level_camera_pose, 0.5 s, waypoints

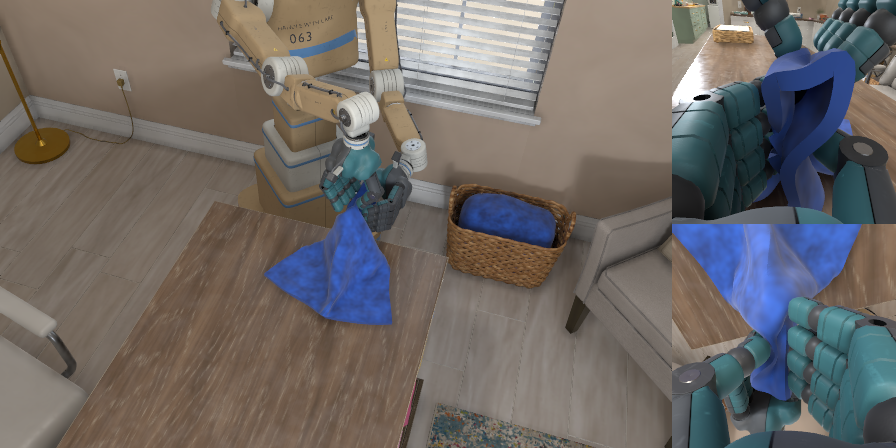R 44 1138 1151, -2 100 1, -84 -2 55, 17, tips 0 -28 179, 43 15 183, 14 15 183, -14 15 183, -43 15 183. L 79 1225 1162, -55 8 -83, -84 -9 54, 0, tips 0 17 181, 43 -7 183, 14 -7 184, -14 -7 184, -43 -7 183. Camera 2145, 0 73 68, 100 0 0
R511785538498600501416498555017t500500500i500500500m500500500r500500500l500500500 L520806541445508417416491554000t500500500i500500500m500500500r500500500l500500500

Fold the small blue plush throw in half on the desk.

R511784538498600501416498555068t500480502i500530500m500529500r500529500l500530500 Lt500474488i500511495m500511495r500511495l500511495
